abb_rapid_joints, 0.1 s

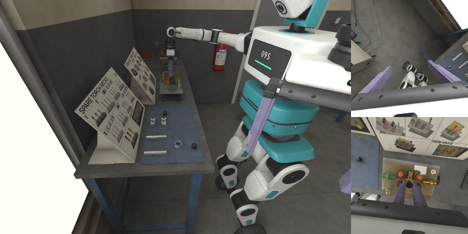R joints 76 78 -70 88 -93 97 13, 428 -515 145, 0 0 -100, -7 -100 0, 21. L joints 156 78 -121 117 -63 114 -89, 306 378 323, 0 0 -100, 76 -65 0, 128. Torso joints 381. Base. Camera 532 523 542, -11 -80 -59, -99 13 1
T_ROB_R: MoveAbsJ [76.4,78.1,-69.6,87.6,-93.2,97.3,13.1], vmax, fine, tool0;
T_ROB_R: g_MoveTo 20.9;
T_ROB_L: MoveAbsJ [155.7,78.4,-120.6,117.1,-62.9,114.5,-89.5], vmax, fine, tool0;
T_ROB_L: g_MoveTo 128.0;
Set_torso [380.6];
Set_base [0.0,0.0,0.0];

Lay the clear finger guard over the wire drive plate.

T_ROB_R: MoveAbsJ [76.2,78.4,-69.6,87.7,-92.9,96.7,12.8], vmax, fine, tool0;
T_ROB_R: g_MoveTo 31.9;
T_ROB_L: MoveAbsJ [155.7,78.4,-120.6,117.1,-62.9,114.4,-89.5], vmax, fine, tool0;
